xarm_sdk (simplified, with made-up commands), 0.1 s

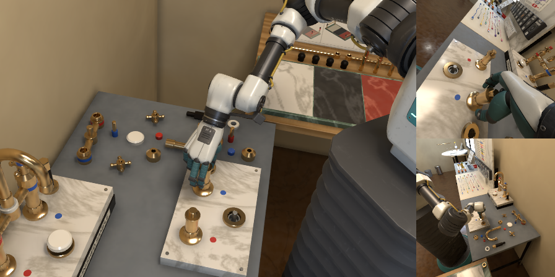R 288 -346 87, 0 0 -100, 81 58 0, 54, tips 15 12 124, 23 81 125, 6 81 125, -10 40 66, -21 39 60. Base. Camera 701 304 938, -39 -62 -69, -88 46 8
arm.set_servo_cartesian([288.3, -346.1, 87.3, -179.8, 0.1, 125.6])
arm.set_gripper_position(480)
arm.move_thumb(15.2, 12.2, 124.3)
arm.move_index(23.3, 81.4, 125.2)
arm.move_middle(6.4, 81.5, 125.4)
arm.move_ring(-9.9, 40.4, 66.4)
arm.move_little(-21.0, 39.4, 59.6)
base.move(0.0, 0.0, 0.0)

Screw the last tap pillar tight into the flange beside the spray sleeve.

arm.set_servo_cartesian([289.3, -347.1, 87.1, -179.9, 0.1, 138.6])
arm.set_gripper_position(481)
arm.move_thumb(15.2, 12.5, 124.3)
arm.move_index(23.3, 81.2, 125.1)
arm.move_middle(6.5, 81.6, 125.5)
arm.move_little(-20.8, 39.4, 59.7)
base.move(-0.1, -0.2, 0.0)
